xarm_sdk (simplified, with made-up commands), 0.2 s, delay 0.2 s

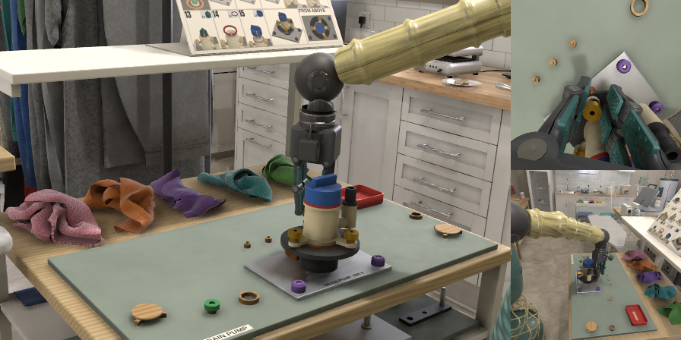R 667 -276 109, 0 0 -100, -93 -37 0, 24. Camera -42 660 533, 64 -71 -30, -73 -68 3
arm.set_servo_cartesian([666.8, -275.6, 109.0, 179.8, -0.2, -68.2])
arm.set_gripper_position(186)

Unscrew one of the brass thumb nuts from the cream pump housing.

arm.set_servo_cartesian([677.1, -266.2, 108.8, 180.1, 0.0, -19.1])
arm.set_gripper_position(118)
